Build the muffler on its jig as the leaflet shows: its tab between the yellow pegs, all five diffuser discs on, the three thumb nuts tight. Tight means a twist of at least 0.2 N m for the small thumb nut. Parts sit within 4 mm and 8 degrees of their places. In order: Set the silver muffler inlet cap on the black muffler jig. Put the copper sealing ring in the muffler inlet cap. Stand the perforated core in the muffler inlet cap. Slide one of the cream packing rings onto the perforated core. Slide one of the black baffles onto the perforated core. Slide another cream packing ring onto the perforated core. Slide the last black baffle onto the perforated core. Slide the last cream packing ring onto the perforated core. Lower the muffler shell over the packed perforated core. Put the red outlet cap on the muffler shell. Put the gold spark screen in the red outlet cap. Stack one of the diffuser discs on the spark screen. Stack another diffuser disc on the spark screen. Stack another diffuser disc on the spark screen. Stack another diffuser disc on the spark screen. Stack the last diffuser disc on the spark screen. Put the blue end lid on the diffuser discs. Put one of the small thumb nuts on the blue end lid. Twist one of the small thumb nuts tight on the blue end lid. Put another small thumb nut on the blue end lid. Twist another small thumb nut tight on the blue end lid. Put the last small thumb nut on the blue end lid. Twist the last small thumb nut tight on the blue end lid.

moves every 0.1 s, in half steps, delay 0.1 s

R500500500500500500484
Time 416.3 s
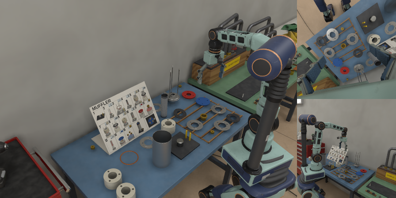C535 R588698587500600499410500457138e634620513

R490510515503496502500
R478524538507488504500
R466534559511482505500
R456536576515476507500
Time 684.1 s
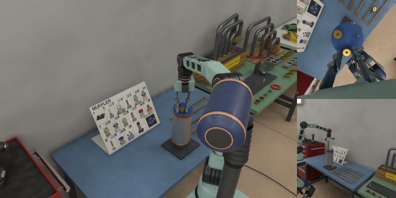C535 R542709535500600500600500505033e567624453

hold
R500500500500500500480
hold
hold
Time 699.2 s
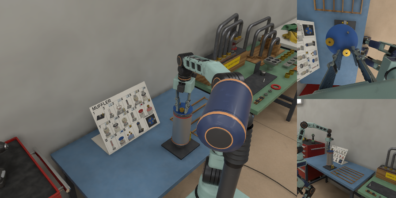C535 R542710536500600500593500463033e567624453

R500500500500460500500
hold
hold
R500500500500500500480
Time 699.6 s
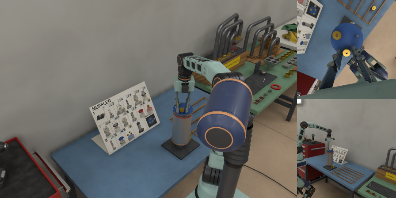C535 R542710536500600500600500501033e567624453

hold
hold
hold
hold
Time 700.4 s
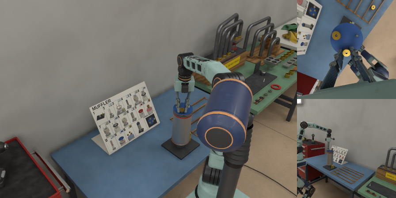C535 R542710536500600500600500493023e567624453

R498498499502604501500
R498498499502608501500
R498498499502610501500
R500498500500608500500
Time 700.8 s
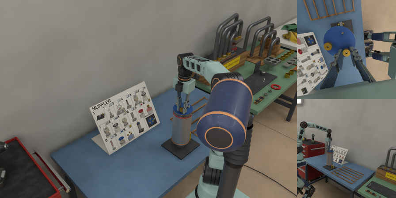C535 R542710536500600500566500425023e566623452

R500498500502608501500
R500498500502608501500
R500498500502608501500
R498498499502608501500
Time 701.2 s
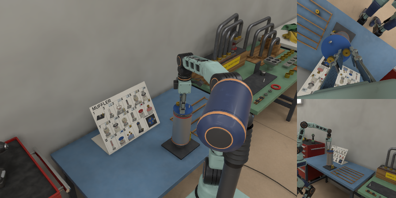C535 R542710536501600500489500401023e565623452

R500498500502610501500
R500498500502608501500
R500498500502610501500e503500495
R498498499502608501500
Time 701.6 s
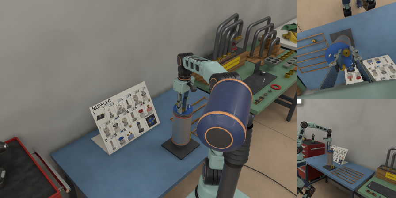C535 R542710536500600499420500440023e564623452

R498498499502610501500
R498498499502608501500
R498498499502610501500
R500498500502608501500
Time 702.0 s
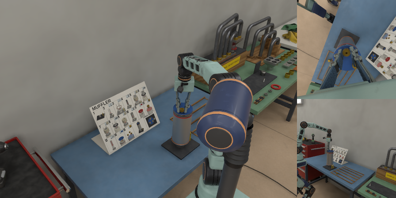C535 R542710536500600500402500519023e564624452

R500498500502608501500
R500498500502608501500
R498498499502608501500
R498498499502610501500
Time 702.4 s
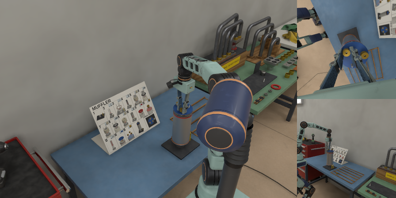C535 R542710536501600500447501585023e563623452

R500498500502608501500
R500498500502610501500
R500498500502608501500
R498498499502610501500
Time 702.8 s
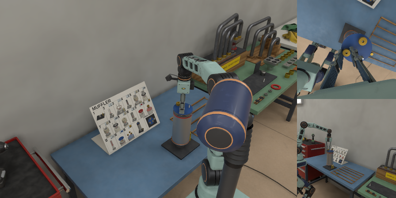C535 R542710536501600499526501597023e562624452

R498498499503610502500
R498496499502602501500
R500496500500562500500
R500496500501522498500
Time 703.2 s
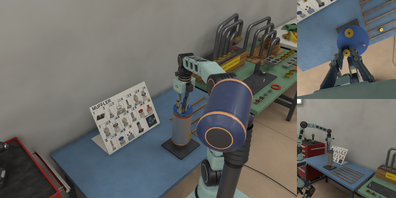C535 R542710536500600500586500551023e562623451

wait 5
R499494497
hold
hold
R498494499500500500510
hold
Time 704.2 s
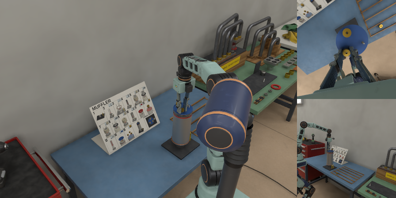C535 R542710536500600500588500548023e562623451

hold
hold
R503502499500476500500
R503500499500432500500
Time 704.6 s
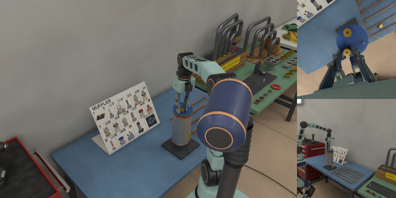C535 R542709535500600500586500550033e562623451

R500500500501402498500e509500501
R500500500501392498500
R500500500498392499500
R498500499498394499500
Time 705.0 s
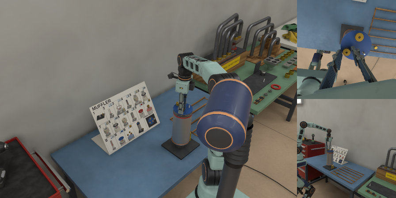C535 R542709535500600500532500595033e563623451

R500500500500392500500
R502500501500392500500
R500500500500392500500
R500500500498390499500
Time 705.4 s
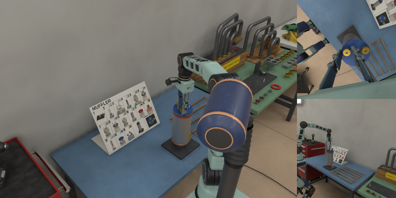C535 R542709535500600500452500588033e563623451

R500500500498392499500
R500500500500394500500
R500500500500394500500
R500500500501392498500
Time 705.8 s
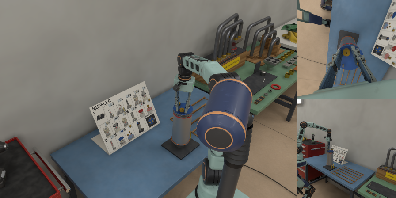C535 R542709535500600500403500524033e564623451

R500500500501392498500
R500500500498392499500
R500500500498392499500
R500500500500392500500e509500504
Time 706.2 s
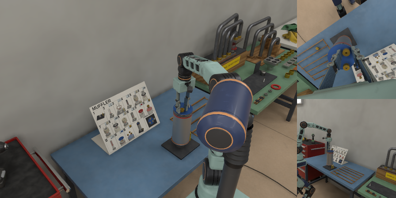C535 R542709535500600500416500446033e564623452

R500500500500390500500
R502500501501394498500
R499500502501392498500
R498500499498394499500
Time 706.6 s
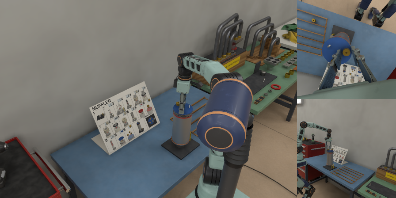C535 R542709535500600500483500401033e565623452

R501500498498392499500
R500500500500390500500
R500500500500392500500
R502500501501394498500
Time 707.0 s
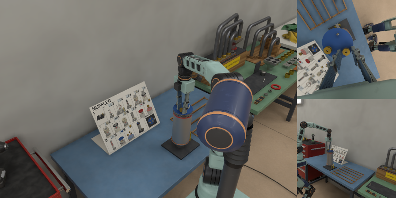C535 R542709535500600500561500421033e566623452

R500500500501394498500
R498500499500390500500
R500500500498416499500
R500500500500460500500
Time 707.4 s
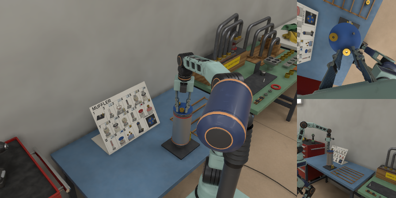C535 R542709535500600500599500488033e566623452

R500500500500490500500
hold
hold
hold
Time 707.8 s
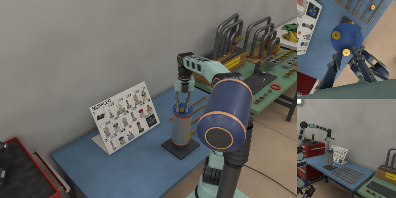C535 R542709535500600500600500498033e567624452

hold
R500502500
hold
R500502500
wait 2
R500500500500500500480
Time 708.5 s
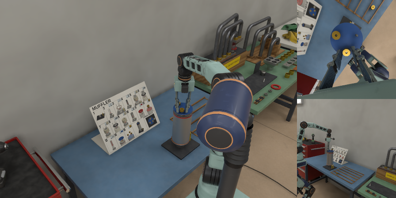C535 R542710535500600500600500498033e567624452

hold
hold
hold
hold
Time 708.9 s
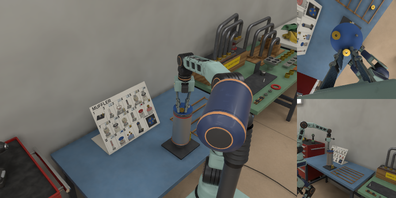C535 R542710535500600500600500498024e567624452

hold
R500500500500508500500
R500500500500544500500e504500500
R500500500500584500500
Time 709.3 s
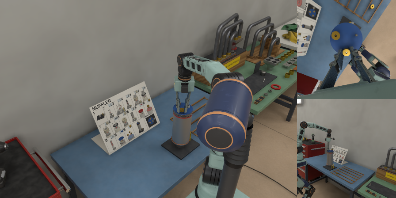C535 R542710535500600500600500491023e567624452

R500500500502602501500
R500500500502604501500
R500500500502606501500
R500500500500606500500
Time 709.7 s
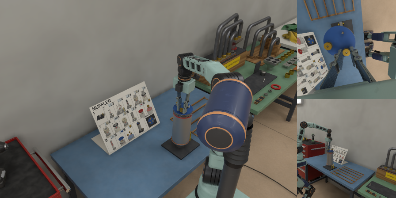C535 R542710535500600500566500425023e566623452

R500500500499604502500
R500500500502604501500
R500498500502604501500
R500498500502604501500
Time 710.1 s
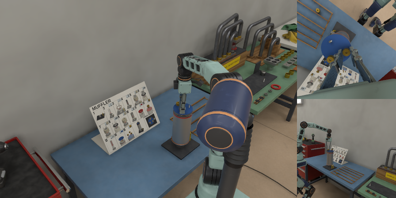C535 R542710536500600500492500400023e565623452

R500498500502604501500
R500498500502606501500
R501498498502606501500
R499498497502604501500
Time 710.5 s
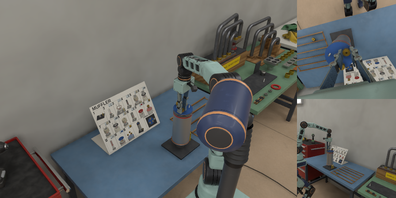C535 R542710536500600500423500436023e564623452

R499498497500606500500
R498498499499604502500
R498498499501604503500
R499498497502606501500
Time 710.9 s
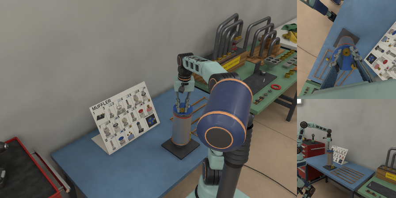C535 R542710536500600500401500512023e564623452

R498498499500604500500
R498498499501606503500
R498498499501606503500e506500499
R498498499501604503500
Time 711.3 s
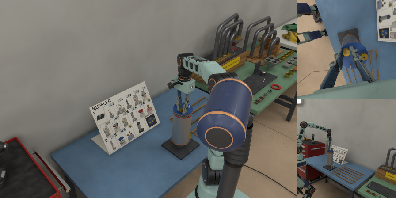C535 R542710536500600500439500579023e563623451

R498498499502608501500
R498498499502604501500
R498498499502606501500
R500498500502606501500
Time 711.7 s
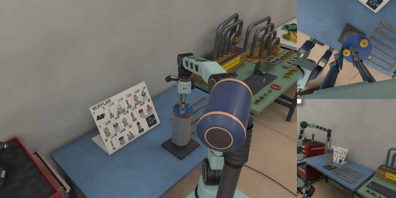C535 R542710535500600500514500599023e563623452

R498498499502606501500
R498498499502598501500
R498496499502562501500
hold
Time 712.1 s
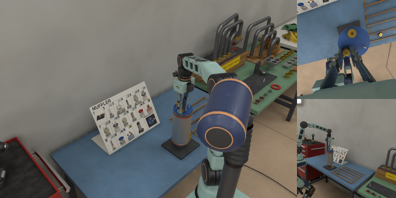C535 R542710535500600500577500564023e562623452

hold
hold
R498496499500500500510
hold
hold
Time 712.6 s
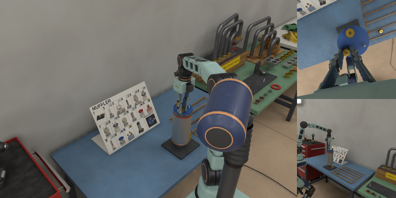C535 R542710535500600500580500560024e562623451

R502500501
R502502501500476500500
R500502500500436500500
R500500500500410500500
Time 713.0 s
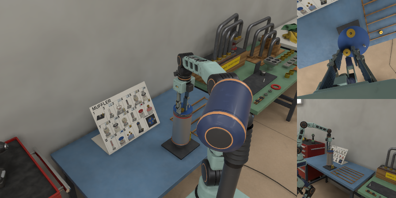C535 R542710535500600500575500566033e562623451

R502500501500402500500
R502500501500400500500
R498500499501400498500
R498500499501400498500
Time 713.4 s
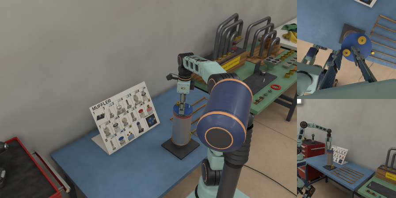C535 R542710536500600500513500599033e563623451

R500500500498400499500
R502500501498400499500
R500500500500400500500
R501500498500400500500
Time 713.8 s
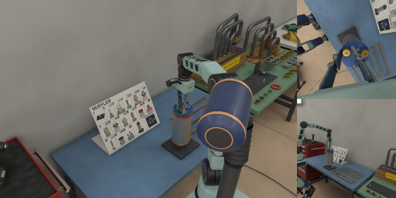C535 R542710536500600500441500581033e563623452

R500500500498400499500e509500504
R500500500498400499500
R502500501500400500500
R500500500500400500500
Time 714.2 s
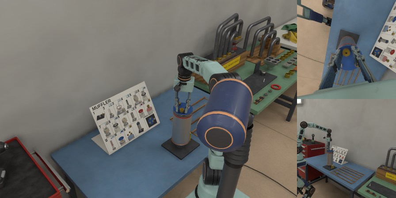C535 R542710535500600500402500518033e564623452

R500500500501398498500
R500500500501400498500
R498500499500400500500
R500500500498398499500
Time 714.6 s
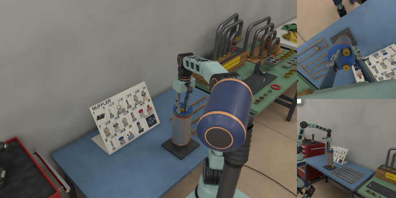C535 R542710535500600500416500445033e565623452

R500500500498400499500
R500500500500402500500
R500500500500400500500
R500500500501424498500
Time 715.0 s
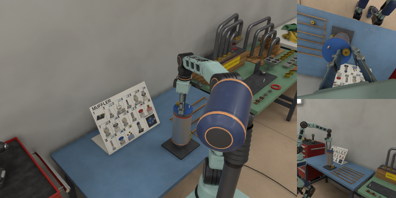C535 R542710535500600500478500403033e565623452

R500500500501464498500
R500500500
hold
hold
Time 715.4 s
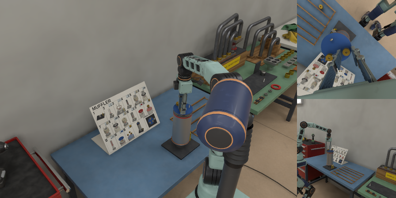C535 R542710535500600500513500401033e565623452

R500500500500500500480
hold
hold
hold
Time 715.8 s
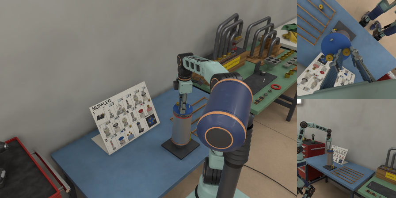C535 R542710535500600500513500401024e565623452

hold
hold
R500500500500522500500
R500500500499562502500
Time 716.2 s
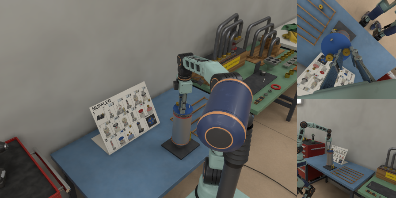C535 R542710535500600500511500401023e565623452

R500500500499588502500
R500500500500596500500
R500500500500598500500
R500500500500596500500
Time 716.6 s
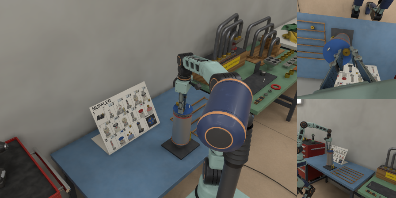C535 R542710536500600500448500415023e564623452

R501500498502598501500e504500500
R501500498502598501500
R500500500502596501500
R500500500500596500500
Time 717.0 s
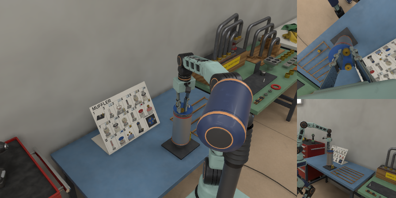C535 R542710536500600500404500472023e565623452

R500500500499598502500
R500500500501598503500
R500500500502576501500
R500500500500536500500
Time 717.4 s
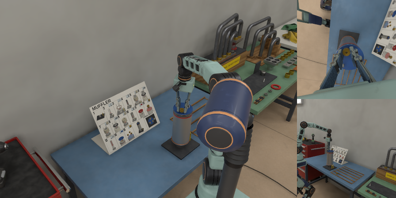C535 R542710536500600500409500542023e564623452

hold
hold
R500500500500534500500
R500500500502566501500
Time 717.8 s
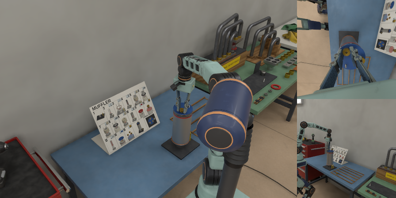C535 R542710536500600500415500553023e564623452

R500500500502578501500
R500500500500574500500
R500500500500548500500
hold
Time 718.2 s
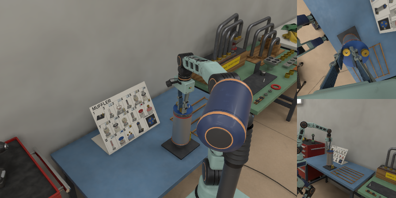C535 R542710536500600500453500588023e563623452

hold
hold
R500500500502546501500
R500500500502590501500
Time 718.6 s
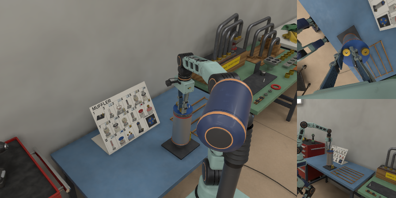C535 R542710536500600500460500592023e563623452

R500500500502604501500
R500498500501608503500
R499498502501610503500
R500500500500602500500
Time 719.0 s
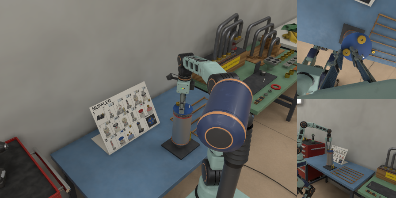C535 R542710536500600500536500593024e563623451

R500500500500562500500
R500500500500524500500
hold
hold
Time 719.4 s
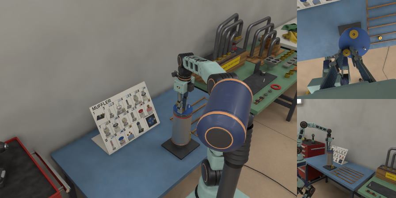C535 R542710536500600500568500574024e562623451

R500498500500502500518
hold
R500496500
R502492501
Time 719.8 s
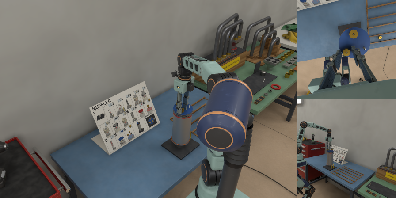C535 R542709536500600500568500573042e562623451

R505466503
R511440505500496500500
R521442509499484497500
R531458515498472496500
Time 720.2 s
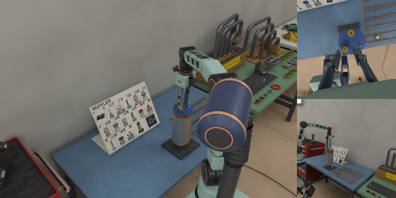C535 R544700536500600500566500575042e562623451

R536478521496466495500
R542492523496464495500
R542504523496464495500
R541512522499462494500e513506520
